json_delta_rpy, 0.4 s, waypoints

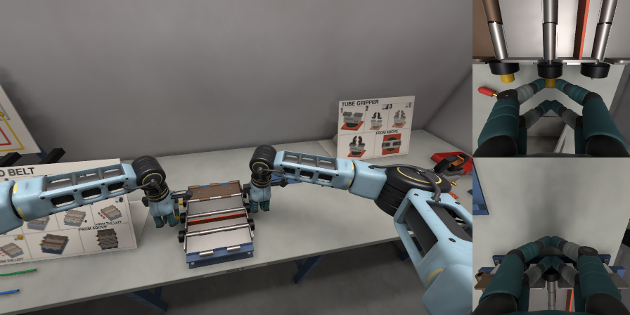R 464 -145 63, 0 0 -100, -100 0 0, 0, tips 19 -5 130, 19 6 131, -19 6 130, -19 -5 131. L 461 154 67, 0 0 -100, -100 0 0, 11, tips 18 12 131, 19 -15 131, -19 -6 128, -19 5 128. Base. Camera 138 -15 594, 74 -12 -66, -16 -99 0

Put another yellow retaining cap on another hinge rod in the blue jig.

{"right": {"position": {"x": 0.4, "y": 1.3, "z": -0.3}, "rotation": {"roll": 0.1, "pitch": 0.2, "yaw": -0.2}, "thumb": {"thumb_x": 0.0, "thumb_y": 7.2, "thumb_z": -3.2}, "index": {"index_x": 0.0, "index_y": -12.0, "index_z": -6.0}, "middle": {"middle_x": 0.0, "middle_y": -12.1, "middle_z": -6.1}, "ring": {"ring_x": 0.0, "ring_y": 13.1, "ring_z": -6.1}}, "left": {"position": {"x": 0.0, "y": -12.2, "z": -4.0}, "rotation": {"roll": -0.1, "pitch": -0.1, "yaw": 0.5}, "grip": 0.00, "thumb": {"thumb_x": 0.0, "thumb_y": -14.2, "thumb_z": -6.2}, "index": {"index_x": 0.0, "index_y": 23.6, "index_z": -11.4}, "middle": {"middle_x": 0.0, "middle_y": 14.2, "middle_z": -7.3}, "ring": {"ring_x": 0.0, "ring_y": -14.1, "ring_z": -7.4}}, "base": {"forward": 0.1, "left": -0.7, "turn_left": 0.0}}
